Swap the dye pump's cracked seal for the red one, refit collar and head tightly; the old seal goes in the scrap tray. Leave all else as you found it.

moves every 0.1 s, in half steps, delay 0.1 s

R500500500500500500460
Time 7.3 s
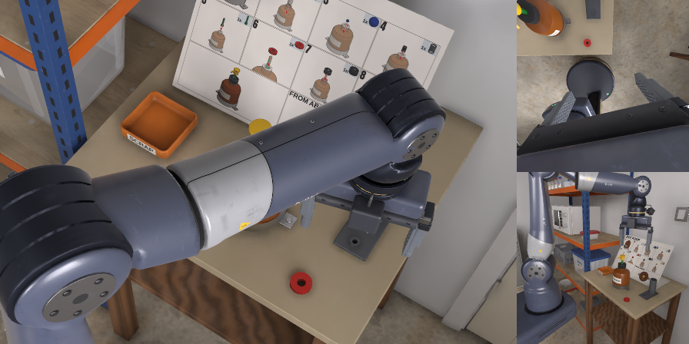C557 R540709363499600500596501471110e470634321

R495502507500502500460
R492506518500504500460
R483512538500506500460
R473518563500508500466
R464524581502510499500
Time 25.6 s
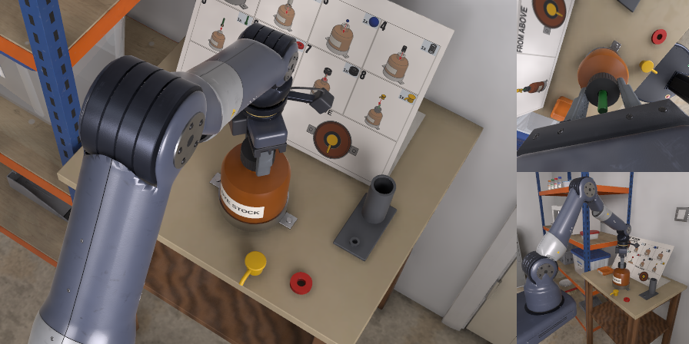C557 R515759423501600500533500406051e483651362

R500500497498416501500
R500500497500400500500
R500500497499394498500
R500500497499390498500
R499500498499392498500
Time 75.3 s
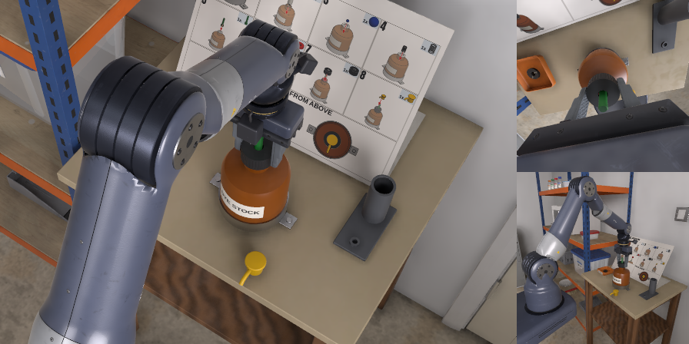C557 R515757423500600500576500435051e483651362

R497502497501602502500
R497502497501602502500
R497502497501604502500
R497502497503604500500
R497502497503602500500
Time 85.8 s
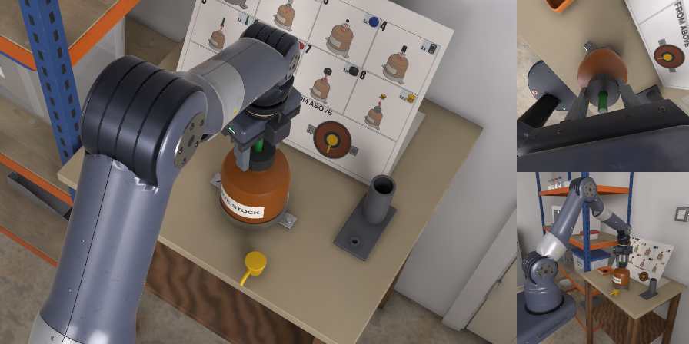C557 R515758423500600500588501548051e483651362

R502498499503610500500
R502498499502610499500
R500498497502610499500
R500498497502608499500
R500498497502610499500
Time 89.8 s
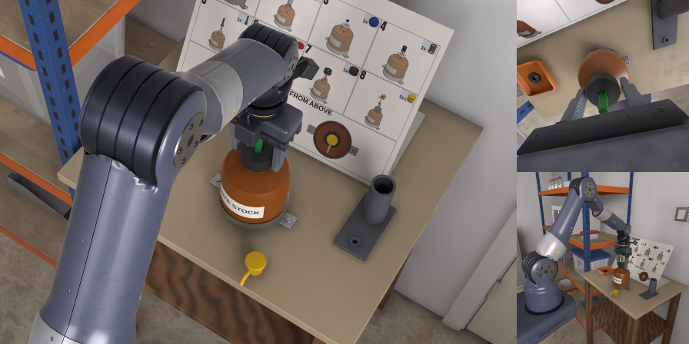C557 R515759423500600500593500463061e483651362

R499498498499390498500
R499500498500392500500
R500500497500390500500
R500498497499392498500
R499498498499396498500
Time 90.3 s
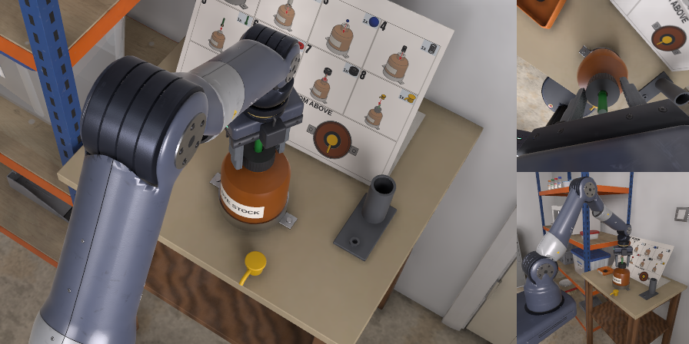C557 R515759423500600500579500561061e483651362

R500498500500414500500
R502498499500440500500
R500498497500468500500
R499500498500488500500
hold
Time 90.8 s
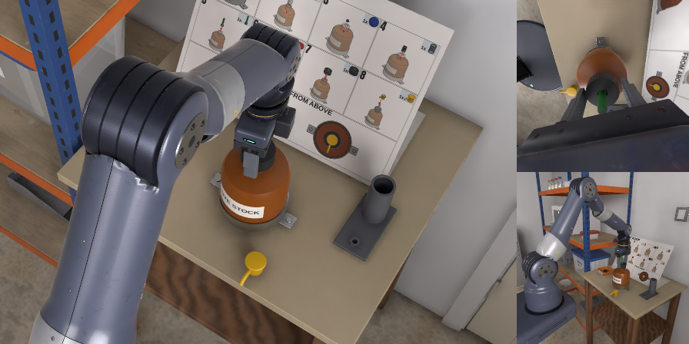C557 R515759423500600500532500595061e483651362

R500498500500500500477
hold
hold
hold
hold
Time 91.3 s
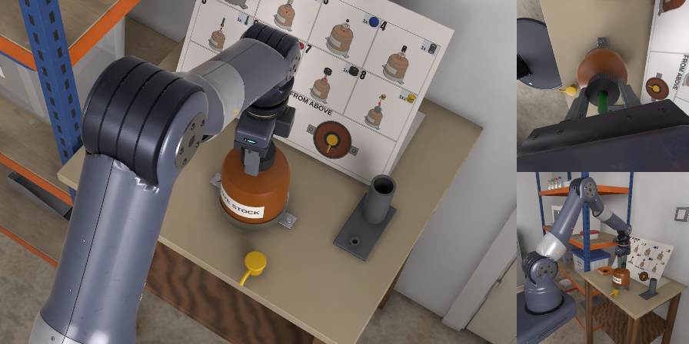C557 R515759423499600500531501595051e483652362

hold
R502500499502528499500
R502500499502558499500
R502500499502580499500
R500500500502592499500
R500500500502596499500
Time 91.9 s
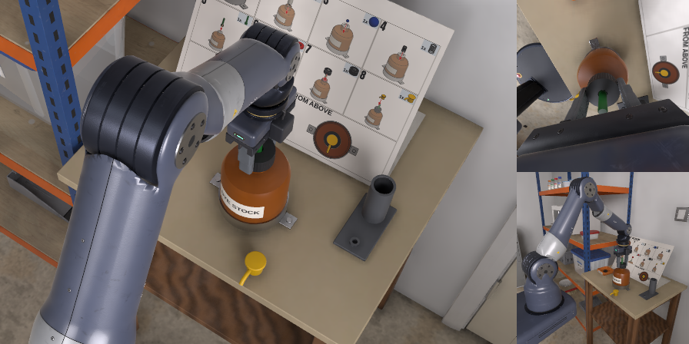C557 R515759423500600500571501571051e483652362

R500500500502600499500
R502500499502598499500
R502500499502600499500
R502500499502600499500
R502500499502600499500
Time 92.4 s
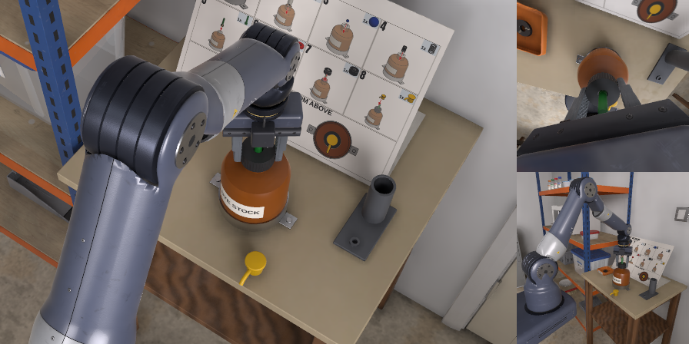C557 R515759423500600499599500484051e483652362

R500500500502600499500
R500500500502600499500
R500500500502600499500
R500500500502598499500
R500500500502598499500
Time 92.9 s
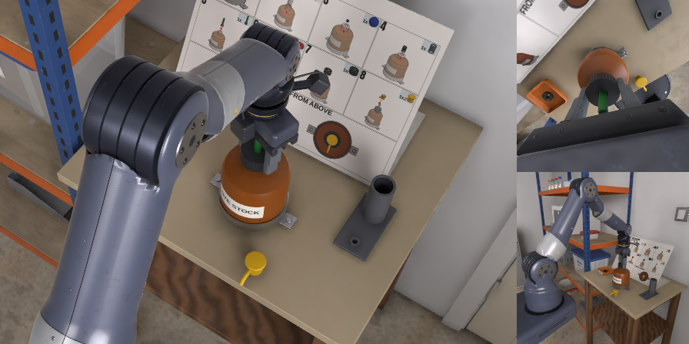C557 R515759423499600499545500411051e483652363

R500500500502600499500
R500500500502602499500
R500500500502598499500
R500500500502592499500
R500500500502584499500
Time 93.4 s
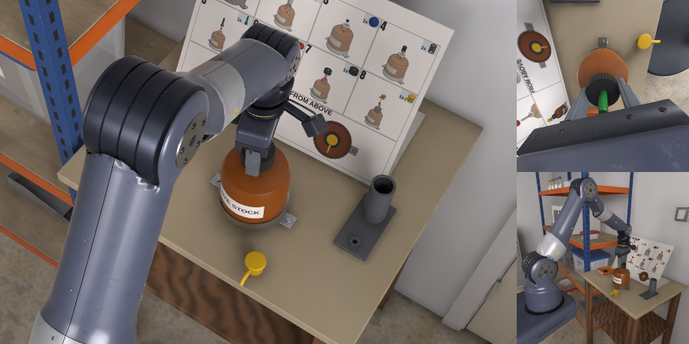C557 R515759423499600499455499411051e483652363

R500500500502568499500
R500500500502554499500
R500500500502542499500
R500500500502530499500
R500500500502518499500
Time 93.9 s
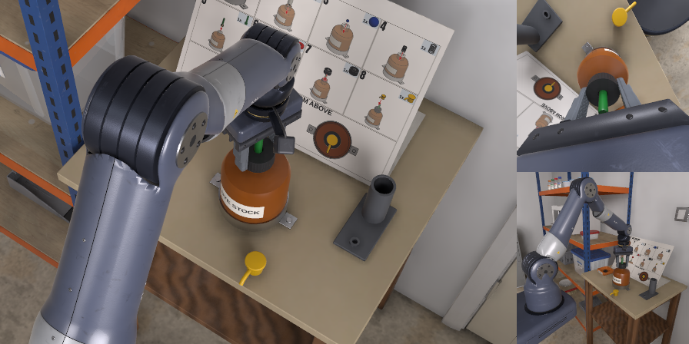C557 R515759423499600499415499447051e483652363

hold
hold
R500498500500500500500
hold
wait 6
R499498498500500500514
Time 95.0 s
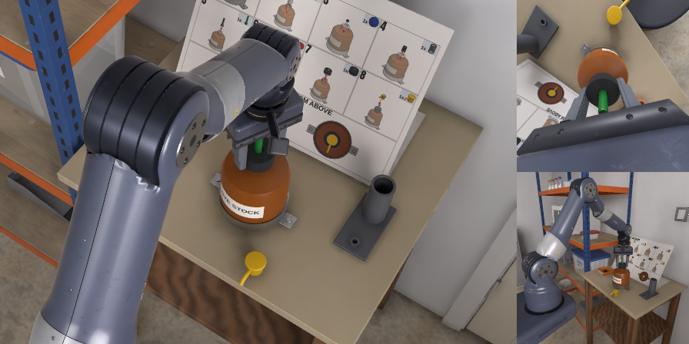C557 R515759423499600499413499451051e483652363

R499498498500500500513
R500500497
hold
hold
hold
R500486500502488499500
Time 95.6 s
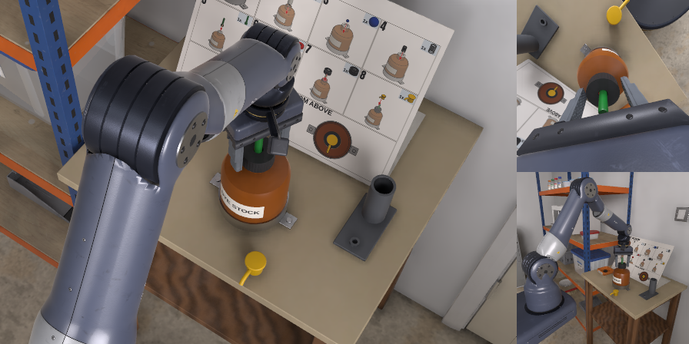C557 R515759423499600499413499451064e483652363

R500472500502472499500
R500450497502456499500
R500434497502446499500
R500432497500442500500
R502440496500440500492
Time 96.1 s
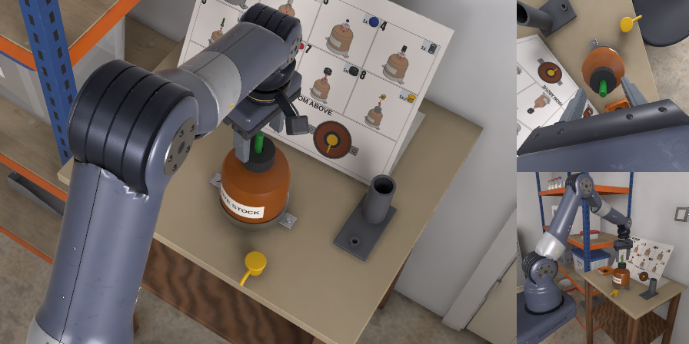C557 R515746423500600500440500420064e480647357

R511456480500442500500
R521470458499440498500
R525492431499440498500
R521514411500442500500
R508540411500442500500
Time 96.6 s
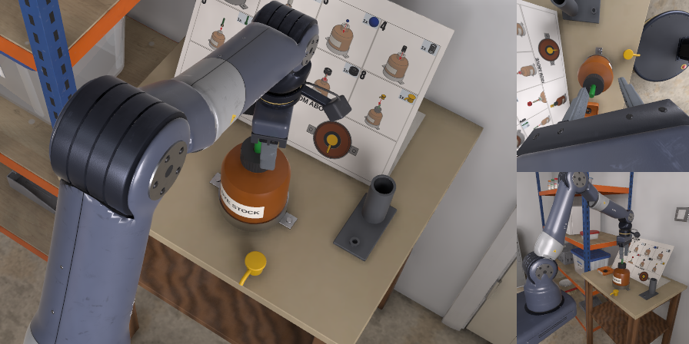C557 R520741409500600501492501400056e479642347

R494562423500440500500
R486580441497440500500
R485590455497442500500
R485600468499440498500
R489598478500442500500
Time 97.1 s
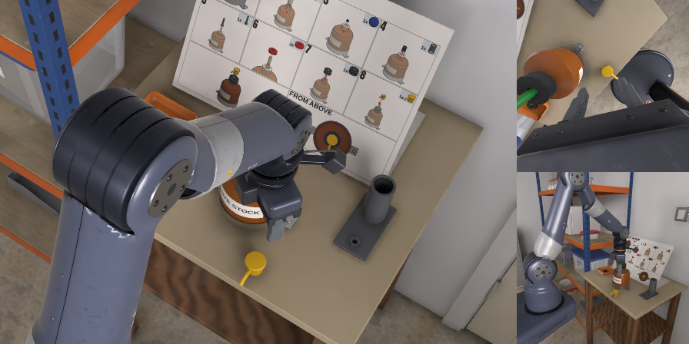C557 R517763394500600500548500412056e482643347

R494588487500442500500
R496574493500444500500
R497550497500454500500
R499532498500464500500
R500512497502480499500
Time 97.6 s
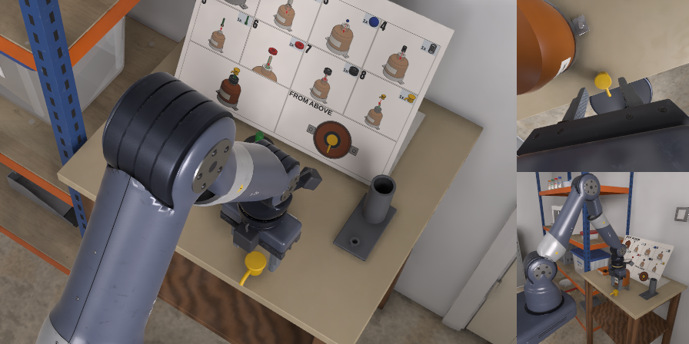C557 R515781392499600500582501443056e490651357

R500502497
hold
hold
R500508500
R498516501
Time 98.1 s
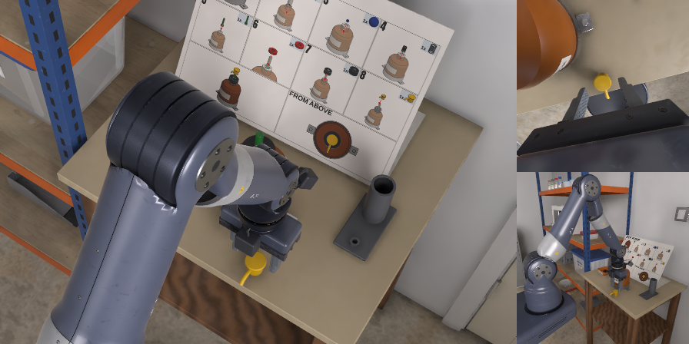C557 R516782392500600501584501446056e490651357

R498526501
R500530500
R500528497
R500522500500500500500
R499516498
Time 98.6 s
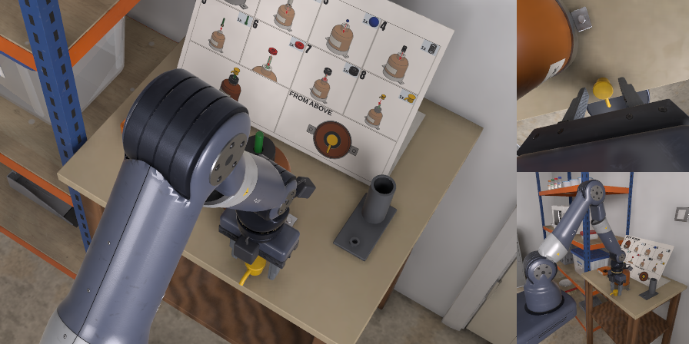C557 R515790392499600500584501446056e493656362

R500510500
hold
hold
R500500497500500500463
hold
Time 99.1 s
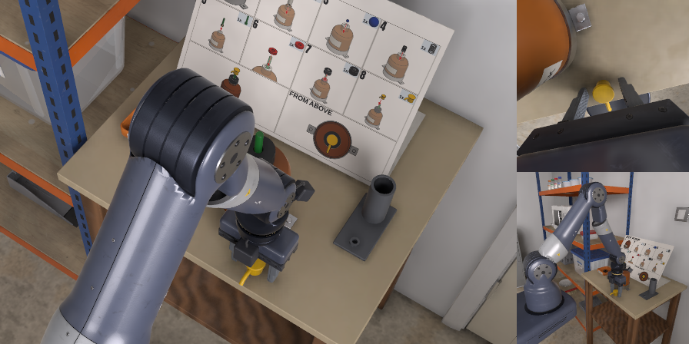C557 R515791392499600500584501446054e494656363

hold
R500498500
hold
hold
hold
hold
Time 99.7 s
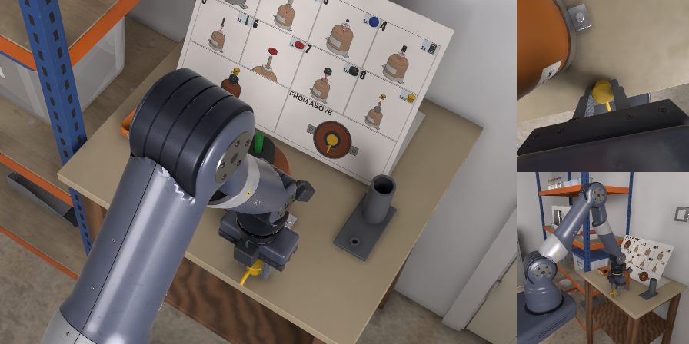C557 R515791392499600500584501446032e494657363

R499484498
R500464500
R500442500
R500422503
R499410511
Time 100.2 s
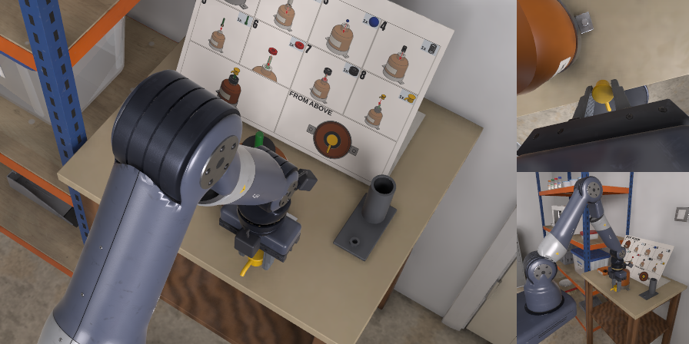C557 R515779393500600500584501446032e488650356

R499408520
R499406530
R499410538
R498414547
R497422555
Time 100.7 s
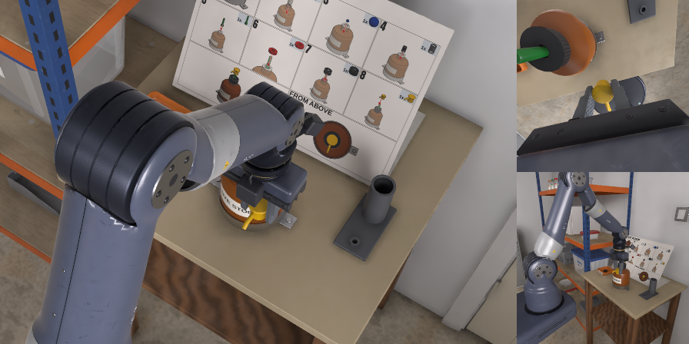C557 R515754402500600500584500446032e480643347

R498432565
R499440572
R498458568
R499474559
R500490540
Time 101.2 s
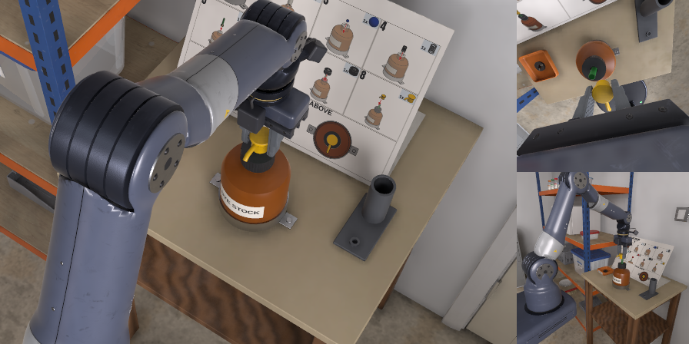C557 R515740420499600500584500446032e479645353

R500500524
hold
hold
hold
R500506497
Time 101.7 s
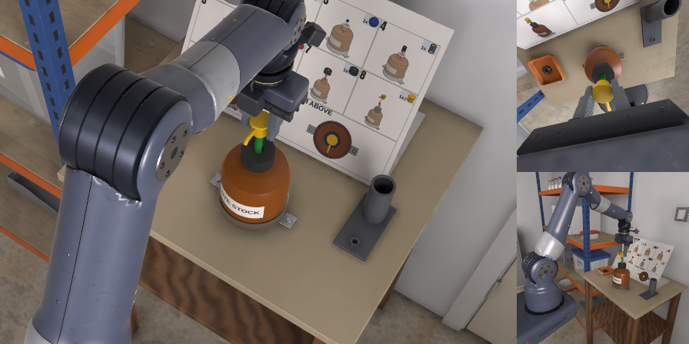C557 R515741423499600500584501446032e480646355

R500512500
R500514500
R500510497
R500504497
hold
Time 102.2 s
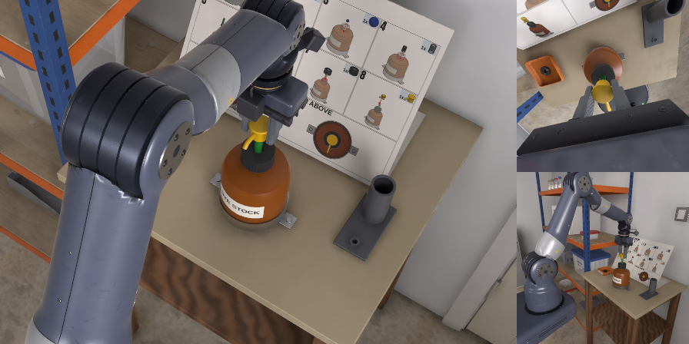C557 R515743423499600500584501446032e480647356

hold
R499508498
R499514498
R500516497
R500516497
R499518498
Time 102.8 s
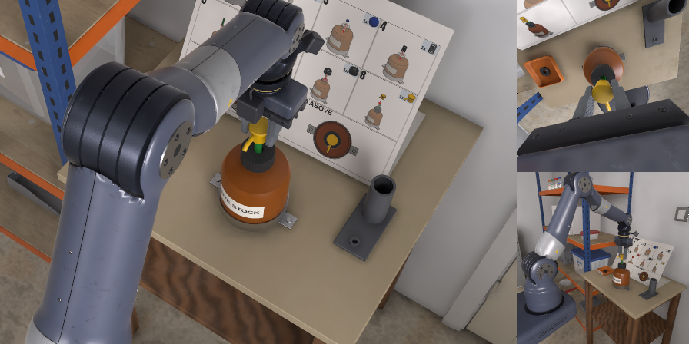C557 R515745423500600500584501446032e480647357

R500520500
hold
R500514497
hold
hold
R499500498
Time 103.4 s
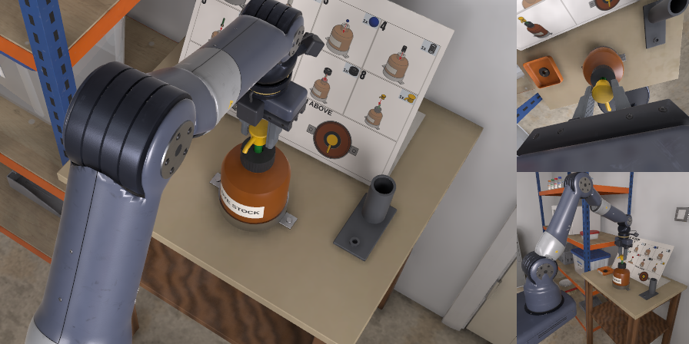C557 R515746423500600501584501446032e481648357

R499490498
R500484497
R500484497
hold
R500496500
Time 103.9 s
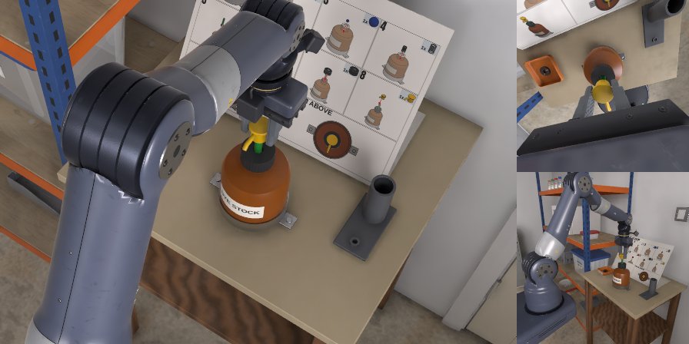C557 R515743423499600500584501446032e480647356

hold
hold
R500504497
R500510497
R499512498
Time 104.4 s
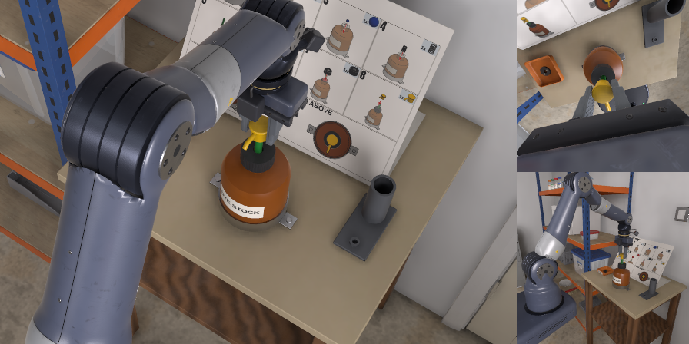C557 R515744423499600500584501446032e480647357

R500508500
hold
hold
R500500497
hold
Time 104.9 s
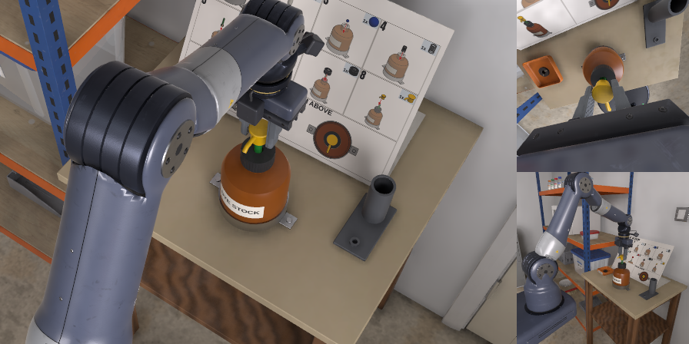C557 R515746423499600500584501446032e481648357

R500500497500500500524
hold
hold
hold
hold
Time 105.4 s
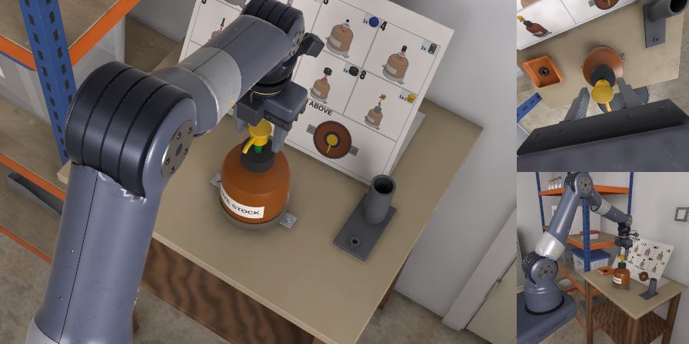C557 R515746423499600500584501446056e481648357

hold
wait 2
R500488500500500500514
R500476500
R499460498
R498452494
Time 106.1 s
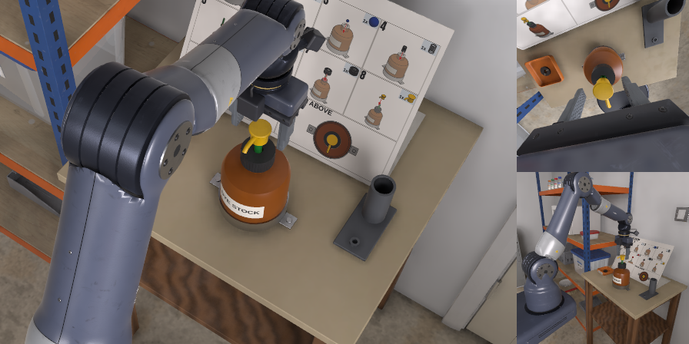C557 R515741423499600500584500446070e480647356

R489442478500500497500
R476438460
R466440445500500500500
R462444438
R471458451
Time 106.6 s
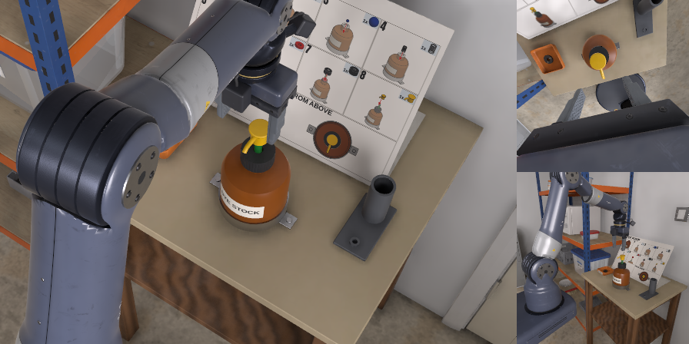C557 R508725412501600500584500446070e472639341

R482474470
R494488487
hold
hold
hold
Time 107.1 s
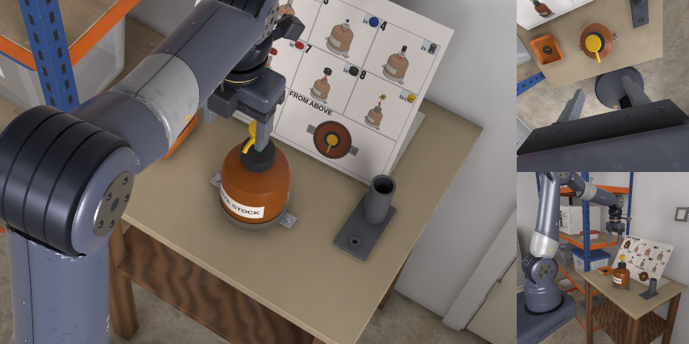C557 R506722408500600500584500446070e469637337

R499500498
hold
hold
hold
hold
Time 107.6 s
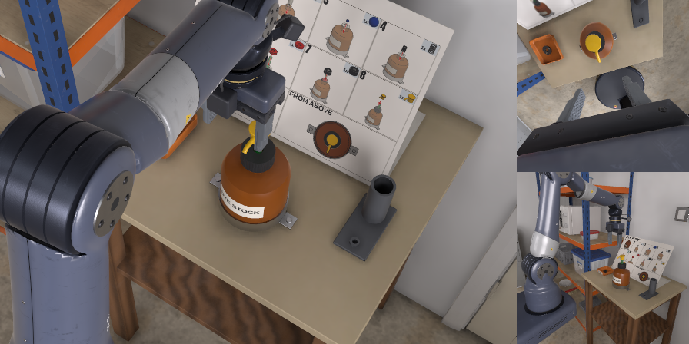C557 R505722408500600500584500446070e469637337

hold
hold
hold
hold
hold
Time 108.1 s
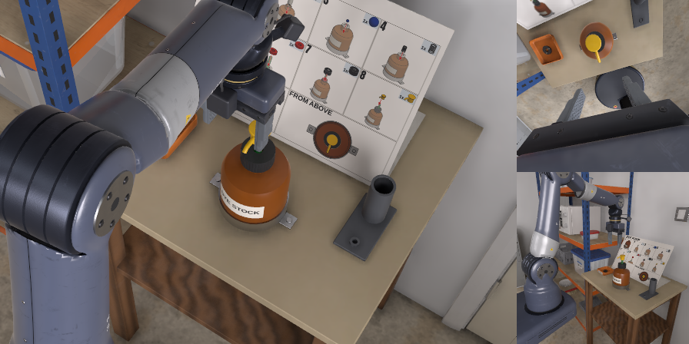C557 R505722408500600500584500446070e469637337

done
